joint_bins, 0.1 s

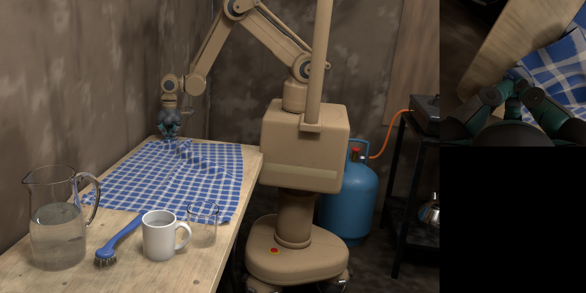R joints -17 52 153 1 90 -82, 544 166 23, 0 2 -100, -16 99 2, 0, tips 0 -8 118, 10 6 120, -10 6 120. Torso joints 64. Camera -14 1713 592, 20 -91 -35, -97 -23 4

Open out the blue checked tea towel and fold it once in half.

128 127 127 128 128 128 6 128 131 125 124 126 123 132 126 123 128
